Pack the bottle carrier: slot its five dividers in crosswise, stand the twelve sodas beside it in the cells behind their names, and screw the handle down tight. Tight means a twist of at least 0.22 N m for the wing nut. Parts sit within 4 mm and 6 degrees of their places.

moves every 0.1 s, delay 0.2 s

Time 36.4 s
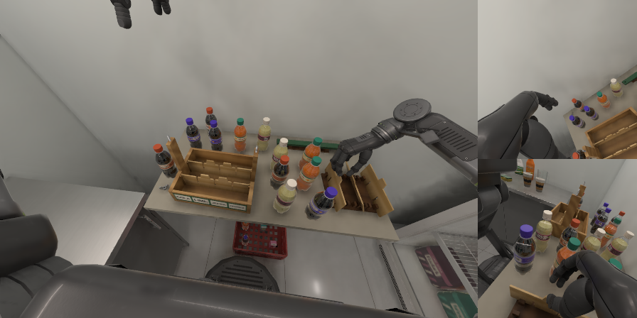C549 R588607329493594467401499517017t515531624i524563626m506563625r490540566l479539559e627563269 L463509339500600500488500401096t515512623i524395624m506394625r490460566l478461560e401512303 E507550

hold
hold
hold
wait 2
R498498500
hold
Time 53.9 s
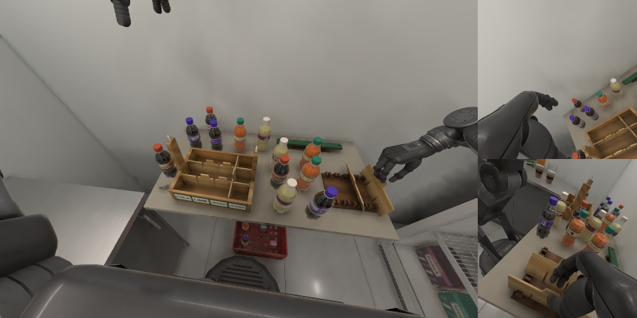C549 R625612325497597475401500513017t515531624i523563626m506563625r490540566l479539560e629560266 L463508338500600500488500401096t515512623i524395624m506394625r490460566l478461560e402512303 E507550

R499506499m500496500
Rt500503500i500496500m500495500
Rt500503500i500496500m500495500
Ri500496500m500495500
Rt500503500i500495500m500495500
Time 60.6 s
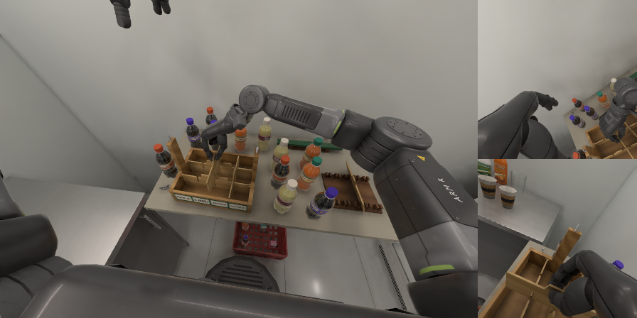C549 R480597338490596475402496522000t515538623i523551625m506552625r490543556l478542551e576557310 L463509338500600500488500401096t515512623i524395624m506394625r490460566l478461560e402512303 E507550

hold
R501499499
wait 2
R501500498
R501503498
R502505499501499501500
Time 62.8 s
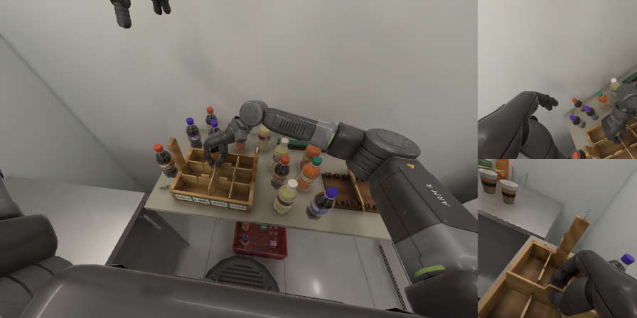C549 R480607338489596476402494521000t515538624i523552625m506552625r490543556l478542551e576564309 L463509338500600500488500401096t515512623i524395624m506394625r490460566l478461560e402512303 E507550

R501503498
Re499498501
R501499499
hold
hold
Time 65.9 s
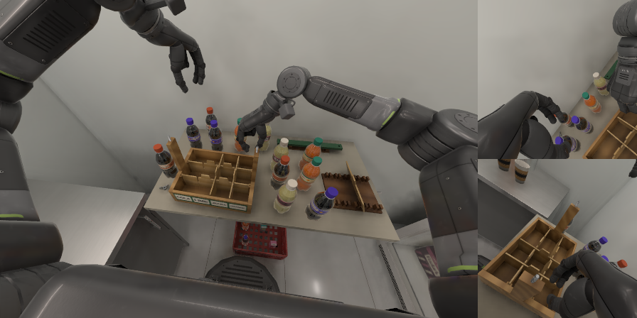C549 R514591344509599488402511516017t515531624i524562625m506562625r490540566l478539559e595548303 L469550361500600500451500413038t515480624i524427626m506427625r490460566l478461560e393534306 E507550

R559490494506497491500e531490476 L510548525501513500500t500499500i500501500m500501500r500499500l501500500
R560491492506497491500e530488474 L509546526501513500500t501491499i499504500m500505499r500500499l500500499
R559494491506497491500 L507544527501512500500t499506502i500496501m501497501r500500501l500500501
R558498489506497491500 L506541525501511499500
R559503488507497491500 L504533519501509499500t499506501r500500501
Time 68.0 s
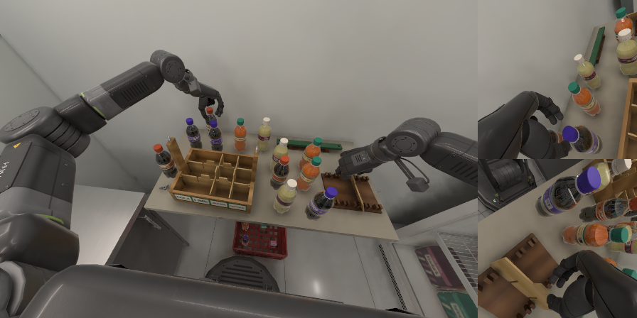C549 R599612331552581528415551511017t515531624i524562625m506562625r490540566l479539559e634552253 L475590384500600501423501436034t515478624i523429625m507429625r490460566l479461560e401554314 E507550

hold
hold
hold
R503506499
R508514499
R510518499500500499500
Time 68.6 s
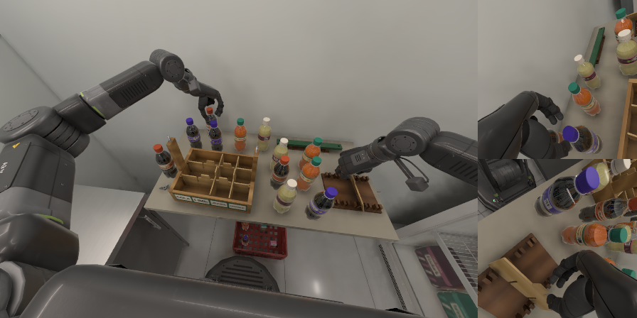C549 R599612331552581528415551511017t515531624i524562625m506562625r490540566l479539559e634552254 L475589384500600501423501436034t515478624i523429625m507429625r490460566l479461560e401554314 E507550

R508517498t500502500i500498500m500497500
R505511498t500504500i500495500m500495500
R503506498m500495500
Rt500504500i500495500m500495500
Rt500504500i500495500m500495500
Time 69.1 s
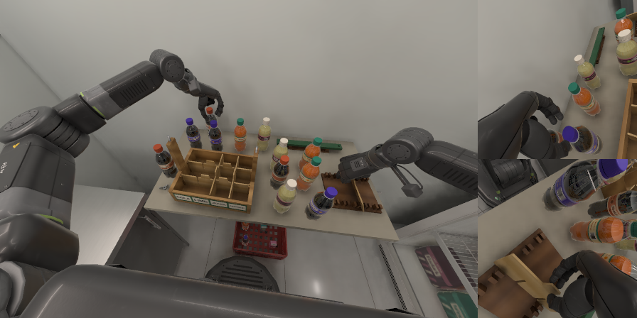C549 R603620331552581528415551511013t515532624i524561625m506560625r490540566l479539559e634554253 L475589384500600501423501436034t515478624i523429625m507429625r490460566l479461560e401554314 E507550

Ri500495500m500495500
Rt500504500i500495500m500495500
Rt501500500i500498500m500499500
Rt501506498i499498499m500497498r500500499
Rt501512495i498495497m499495496r500500497l501501498
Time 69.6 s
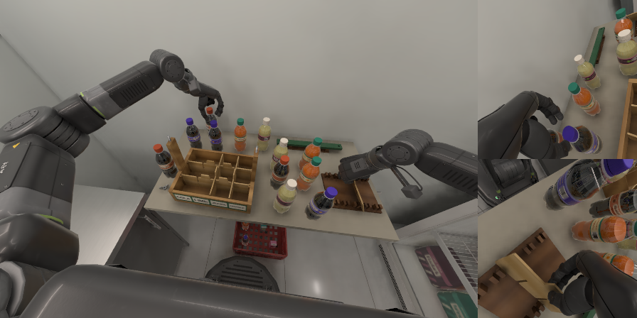C549 R603620331552581528415551511002t515536624i524553626m506553626r490540566l479539559e635555252 L475589384500600501423501436034t515478624i523429625m507429625r490460566l479461560e401554314 E507550

Rt501516494i498494497m499493496
R500497499t501514495r500500497l501501497
R500485499500501500500i498493498r500500497
R499471500l500500498
R493466500r500500497l500500498e499488505
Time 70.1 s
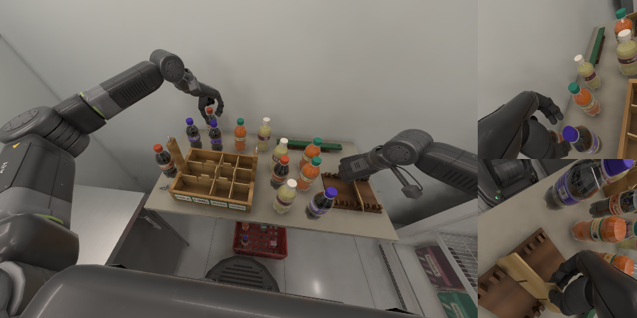C549 R603620331552581528415551511000t515538623i523553625m506553625r490540563l479540557e634555252 L475589384500600501423501436034t515478624i523429625m507429625r490460566l479461560e401554314 E507550

R483467500i499493497l500500498
R471466498
R461462496t501514495r500501497l500501498
R454460496
R451461497
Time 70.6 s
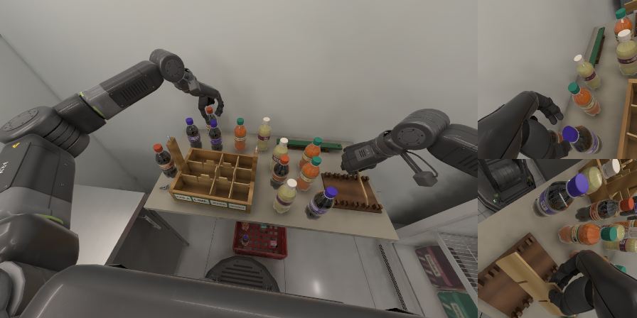C549 R598605331552581527415551512000t515538624i523552625m506552625r490540559l479540554e634550254 L475589384500600501423501436034t515478624i523429625m507429625r490460566l479461560e401554314 E507550

R453463498r500501499l500501498
R454465498499500500500
R454466498e479479534
R453467498r499501499
R451466497500500502500
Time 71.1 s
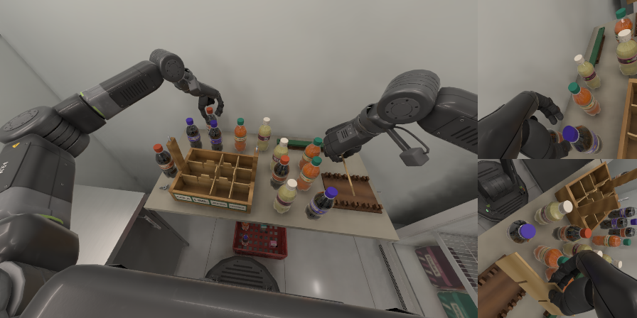C549 R575587330553581527415552511000t515538624i524552625m506552625r490542557l478541551e628543269 L475589384500600501423501436034t515478624i523429625m507429625r490460566l479461560e401554314 E507550

R450465496501501505500
R449466497501501507500
R449467498501501508500
R451471499501500508500e472481522
R451474498501501508500
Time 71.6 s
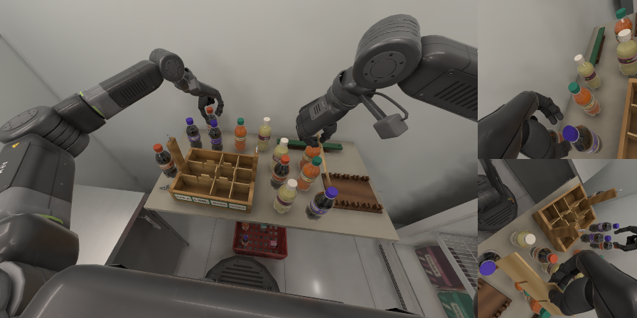C549 R550570329548583527412547512000t515538624i524552625m506552625r490542556l478542551e616533284 L475589384500600501423501436034t515478624i523429625m507429625r490460566l479461560e402554314 E507550

R448478497501501508500
R445482496501500508500
R442487496501500508500
R441493496502501508500e461491519
R443503496502501508500e463495517
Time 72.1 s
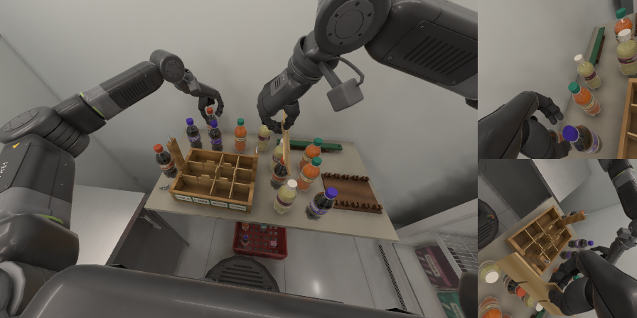C549 R523558329537589528407535514000t515538624i524552625m506552625r490542556l478542551e600525295 L475589384500600501423501436034t515478624i523429625m507429625r490460566l479461560e402554314 E507550

R446513496502501508500e466502516
R450524500501500508500e468510516
R455531505502500508500
R460537508502501508500
R463540509502501508500
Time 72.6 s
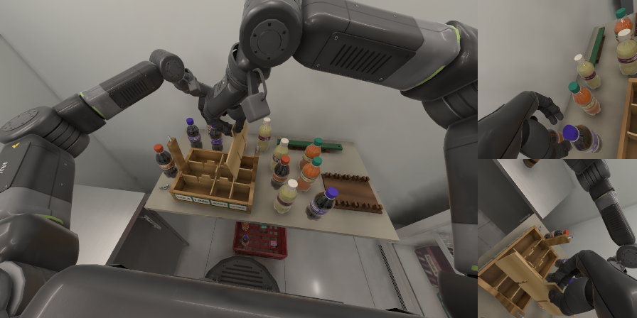C549 R494562328526592529404522516000t515538624i524552625m506552625r490542556l478542551e582524304 L475589384500600501423501436034t515478624i523429625m507429625r490460566l479461560e402554314 E507550

R466542512502501508500
R469543514502500508500
R471542516502500508500
R473540516503500507500
R478533514502501506500
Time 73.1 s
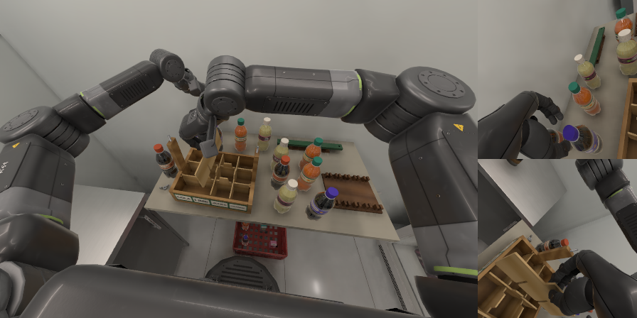C549 R475582334514594531402509517000t515538624i524552625m506552625r490542556l478542551e569537310 L475589384500600501423501436034t515478624i523429625m507429625r490460566l479461560e402554314 E507550

R484526511502500504500t500513495r500501500e487518503
R493514507
R499505502501500501500 L501499498
hold
hold
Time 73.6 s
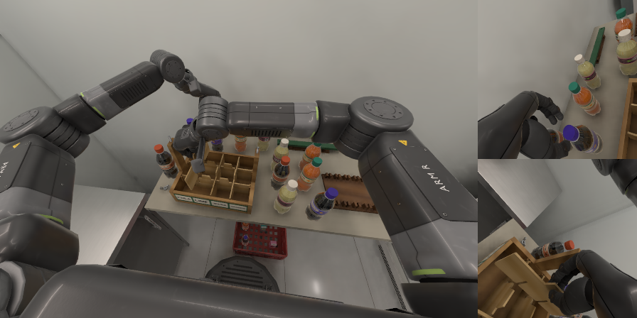C549 R464598340507594533402501518000t515538624i524552625m506552625r490543556l478542551e562548312 L475590384500600501423501436034t515478624i523429625m507429625r490460566l479461560e402554314 E507550

hold
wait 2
R502499499
R503499498
hold
hold
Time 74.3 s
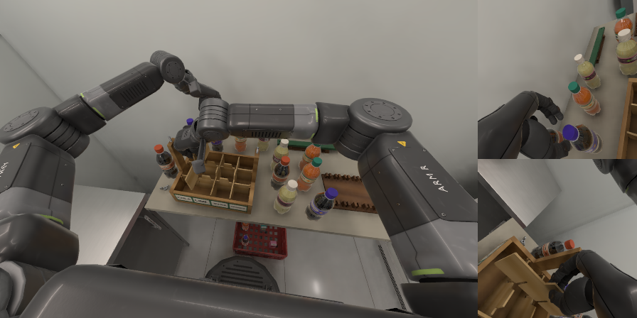C549 R464598341506594533402500518000t515538623i524552625m506552625r490543556l478542551e563549312 L475590384500600501423501436034t515478624i523429625m507429625r490460566l479461560e402554314 E507550

R501499499
hold
R501500499500499502500
R501501498500498507500
R501502498500497508500
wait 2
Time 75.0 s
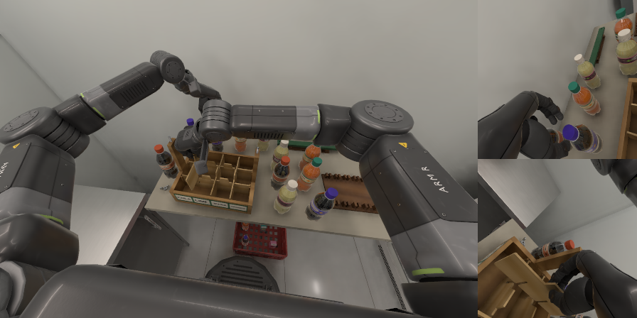C549 R464598341504594533402498517000t515538623i524552625m506552625r490543556l478542551e565550312 L475590384500600501423501436034t515478624i523429625m507429625r490460566l479461560e402554314 E507550

hold
hold
hold
R501501499
R501503499
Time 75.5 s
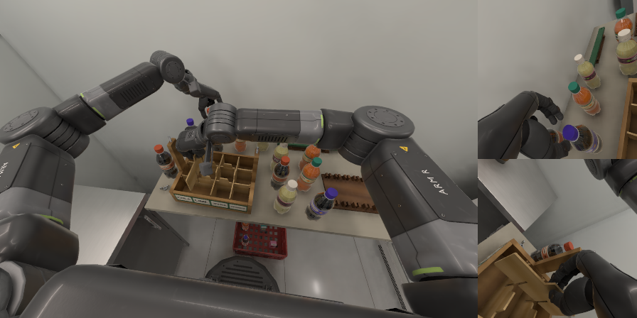C549 R464599340498594533401493515000t515538623i524552625m506552625r490543556l478542551e566552312 L475590384500600501423501436034t515478624i523429625m507429625r490460566l479461560e402554314 E507550

R501503499
hold
R500499499501501500500
hold
hold
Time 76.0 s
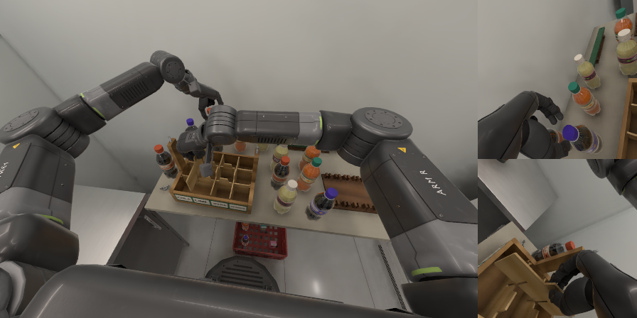C549 R464600341498594533401493515000t515538623i524552625m506552625r490543556l478542551e566553312 L475590384500600501423501436034t515478624i523429625m507429625r490460566l479461560e402554314 E507550

hold
R502500499500499501500
R503502498
R503504498
R502505498
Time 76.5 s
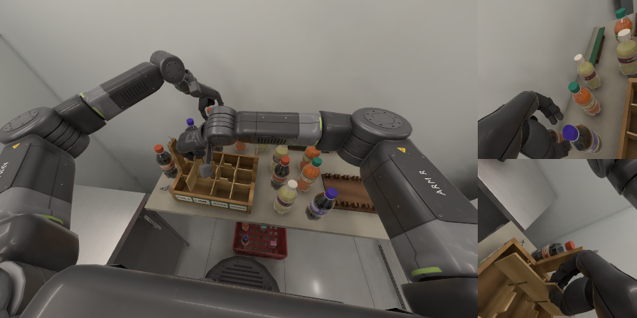C549 R464601341498594534401492515000t515538623i524552625m506552625r490543556l478542551e566553312 L475590384500600501423501436034t515478624i523429625m507429625r490460566l479461560e402554314 E507550

R502506499
R502506499
R501506499
R501505499
R500505499
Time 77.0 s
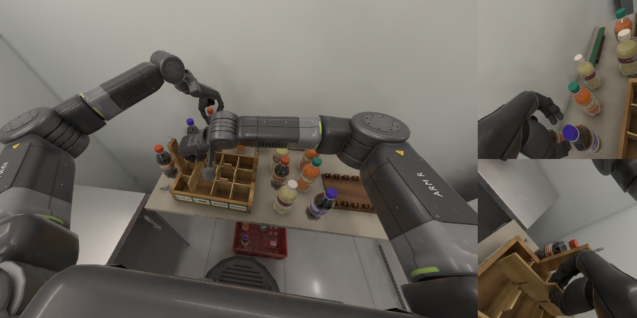C549 R464604341497594534401492515000t515538623i524552625m506552625r490543556l478542551e567556312 L475590384500600501423501436034t515478624i523429625m507429625r490460566l479461560e402554314 E507550

R500504498
R500504498
R501505499
R501505499
R501505499
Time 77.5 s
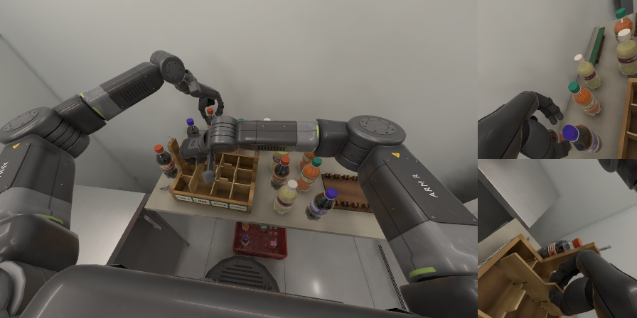C549 R464607340498594534401492515000t515538623i524552625m506552625r490543556l478542551e567557312 L475590384500600501423501436034t515478624i523429625m507429625r490460566l479461560e402554314 E507550

R501505499
R501505499
R501504499
R501504499
hold
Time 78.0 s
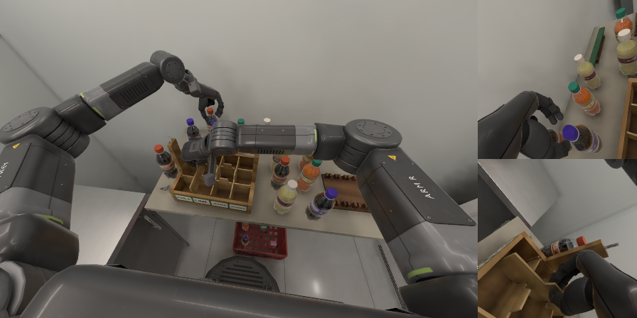C549 R464610341498594534401492515000t515538623i524552625m506552625r490543556l478542551e567560311 L475590384500600501423501436034t515478624i523429625m507429625r490460566l479461560e402554314 E507550

R501501499
hold
R501499499
hold
R501499499
R501505499
R501512499
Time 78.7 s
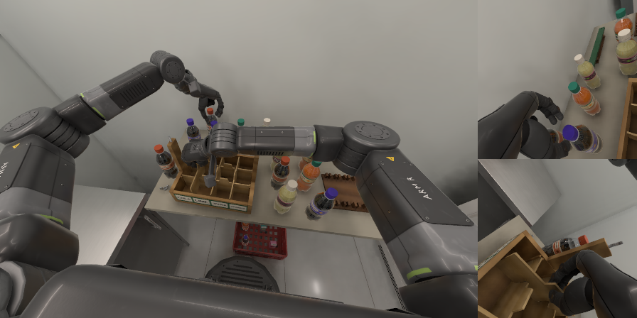C549 R464611341498594534401492515000t515538623i524552625m506552625r490543556l478542551e566561311 L475590384500600501423501436034t515478624i523429625m507429625r490460566l479461560e402554314 E507550

R500514499
R500511499t500510497i499494498m500496498
R500506498t500503499i500498499m500498499
R501502498t500499500i500501500m500501500e498499501
Rt500499500i500502500m500501500
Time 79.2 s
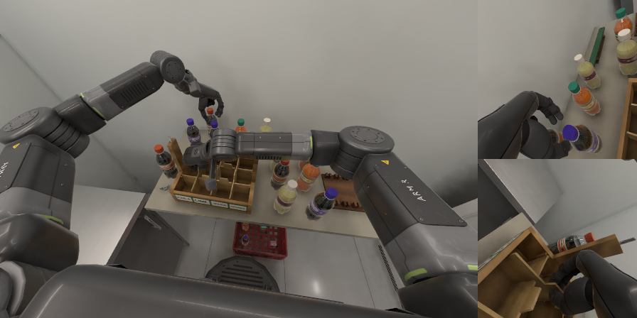C549 R464616341498594534401492515000t515538623i524552625m506553625r490543556l478542551e566564311 L475590384500600501423501436034t515478624i523429625m507429625r490460566l479461560e402554314 E507550

Rt500499500i500502500m500502500
R501499499t500498500i500503500m500502500
Rt500494500i500507500m500507500r500499501l500499501
Rt500494500i500508500m500507500r500500503
Rt500496500m500506500r500499505l500499504
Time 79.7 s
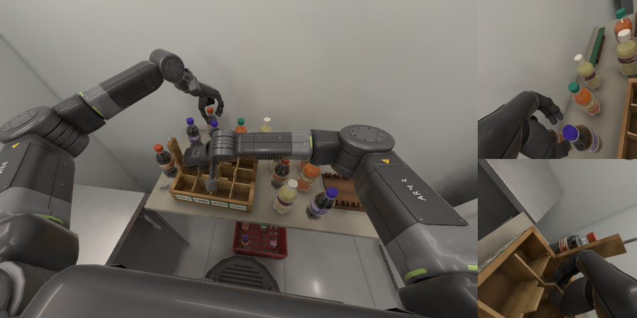C549 R464617341498594534401492515004t514536624i524555625m506555625r490543556l478542551e566563311 L475589384500600501423501436034t515478624i523429625m507429625r490460566l479461560e402554314 E507550

Rt501499500r500497505l501499503
R501491498t501496500i500505500m500505500r500498506l501499506 L501503498
R502477499t500492500i500509500m500509500 L501511498
R507466496l501499504 L501517498499500500500t500498500i500502500m500501500
R516464491r500500502l500500502 L501518498t501493499m499503499r500500499l500500499
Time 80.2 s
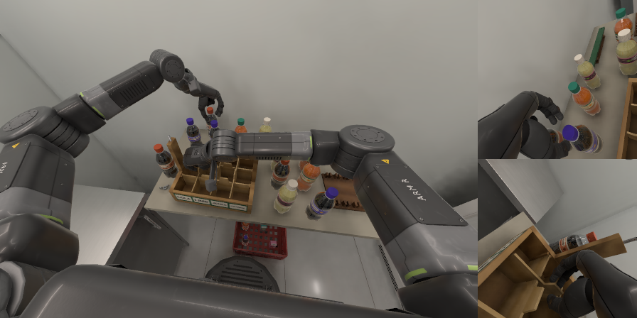C549 R464617341498594534401492515017t515531624i524563625m506562625r490541561l478540554e566563311 L475589384500600501423501436034t515478624i523429625m507429625r490460566l479461560e402554314 E507550

R529467485 L501515498t500497500m500502500r500501500l501500500
R541470479l500500501e540481492 L501509498t500495500i500505500m500505500r500500501
R548474476499500500500e546481487 L501503499r500500501
R550477476497501500500 Lt500496500i500505500m500505500
R551481477494503499500 Lt500499500i500501500m500505500
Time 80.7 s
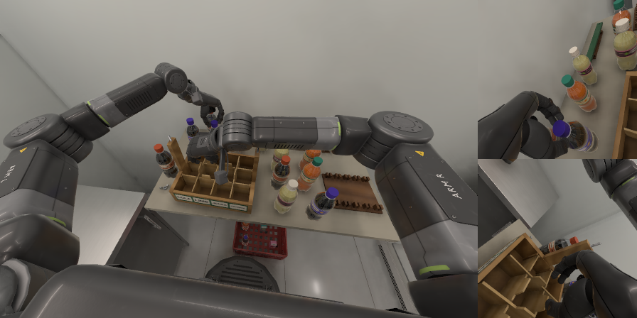C550 R474600336497594534401492515033t514523624i524571625m506571625r490540566l478539559e577553310 L475598383500600500423500436027t515474624i523431625m507432625r490460566l479461560e402558313 E507550

R551484478491505499500 Lt500496499i500502499m500501499r500500499
R552486478490505499500 Lt501488497i499506498m499504498r500500497l500500498
R554488479489505500500 Lt501485496i499507498m499505498l500500497
R557491480489506500500e548494462 Lt501487496r500500497
R559493482489506500500e547497457 Lt501487496i499508498m500506498r500500497l501500497
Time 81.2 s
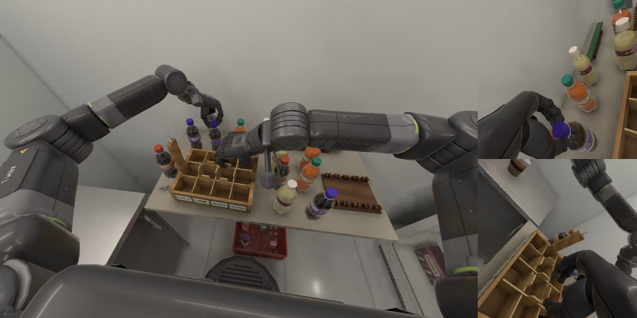C549 R499592325499597525402494521033t514523624i524571625m506571625r490540566l478539560e601548299 L474599383500600500423500436021t515471624i524435625m506435625r490460565l479461559e401558313 E507550

R558495483490505500500e541499455 Lr500500497
R554497485490505500500 Lt501486496i499509498m500507497r500500497l501499498
R548501487491505500500 Lr500500497l500500498
R539502491492504500500 Ll500500498
R526502494495502500500 Lt502485495m500507497r500499497l500500498
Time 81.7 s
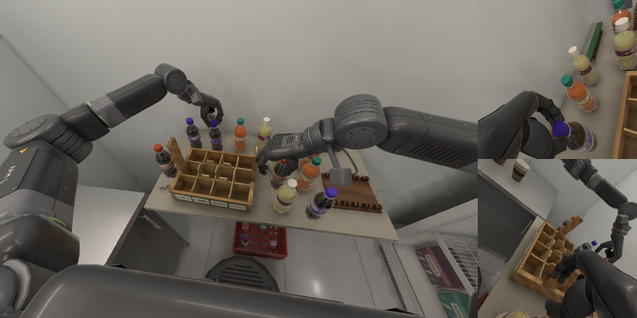C549 R527588316500600508405497531033t514523624i524571625m506571625r490540566l478539560e622546278 L474598384500600500423500436020t515470624i524435625m506435625r490460561l480461555e401558313 E507550

R512501497497501500500 Lt502484495l500499498
R503500499 Li499509497m500508497
Lr499499499l500499499
Ll500499499
hold
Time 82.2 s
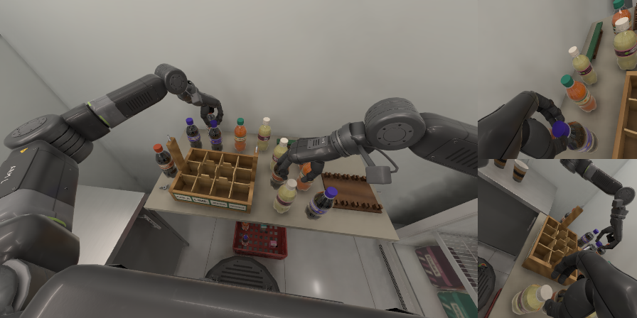C549 R538589313499600500406499535033t514523624i524571625m506571625r490540566l478539560e629548268 L474598384500600500423500436020t515470624i524435625m506435625r491459557l479460552e401558314 E507550

Lt502483494i498510497r500499499l500499499
Lt502482494
R499499499 L500499499r500498499
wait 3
R500508498
R500516497t501502500i500498500m500497500
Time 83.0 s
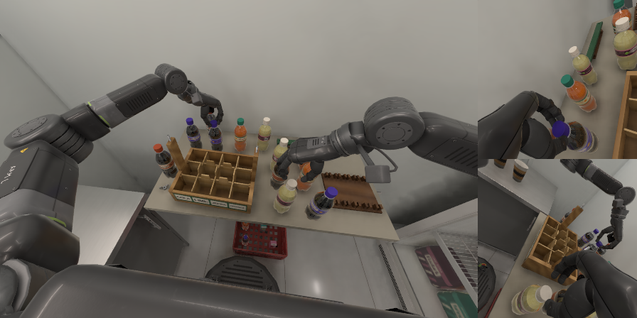C549 R538589313500600500406500535033t514523624i524571625m506571625r490540566l478539560e629548268 L475598384500600500423500436019t515470624i524435625m506436625r490457556l478458551e401558313 E507550

R500519497t501504500i500496500m500496500
R500516498i500496500m500495500
R501511498t500503500i500496500m500495500
R501506498t500503500i500496500m500495500
Ri500496500m500495500
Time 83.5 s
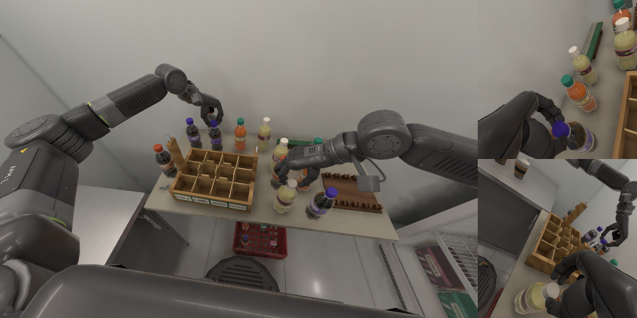C549 R538596312500600500406500535027t515526624i524568625m506567625r490540566l478539560e629551268 L475598384500600500423500436019t515470624i524435625m506436625r490457556l478458551e401558314 E507550

R500500499500500499500t500498500i500495500m501500500
Ri500495500
Rt500503500i499499500m500498499
R500499499t501512498i499498499m499494498r500500498l501500498
Rt501514498i499498499m499493498r500500497
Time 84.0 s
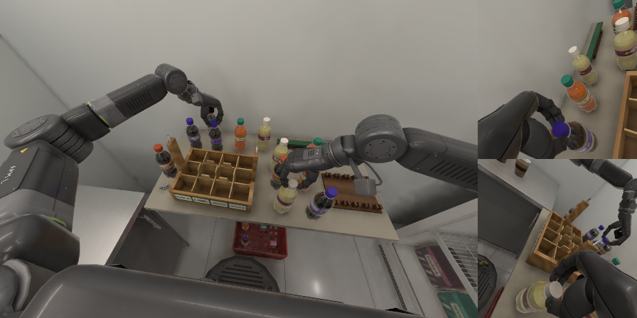C549 R538597312500600500406500535023t515525624i524563625m506564626r490540566l478539560e629551268 L475598384500600500423500436019t515470624i524435625m506436625r490457556l478458551e401558314 E507550

R498492499500501500500t501511497i499496498l501500497
R495479499500504500500t501511497i499494498m500493497r500500497l501500497
R486466501501507500500t501513496i499493498m500491497r500500497e493480512
R474457503501510500500t501515496i499492498m500491496l500500498 Le500498500
R462456505500513500500t501517495m500490496r500500497l500500498
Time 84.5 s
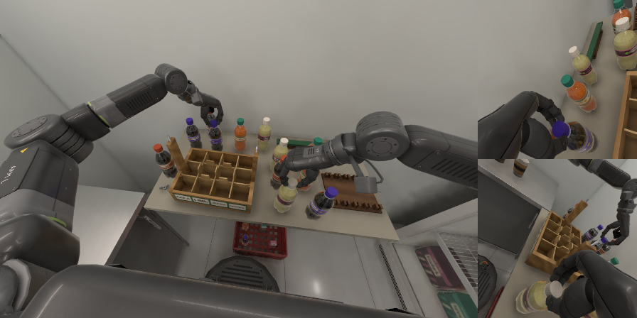C549 R538594312500600499407501537020t515528624i524563625m506564626r490540563l479539556e628550268 L474598384500600500423500436019t515470624i524435625m506436625r490457556l478458551e401558313 E507550

R455459506500515500500t501518494i499491497l500500498
R451467507500515500500r500501497l500501498
R449474507500515500500l500501498
R447480507500515501500
R445484506501515501500r500501498l500501499
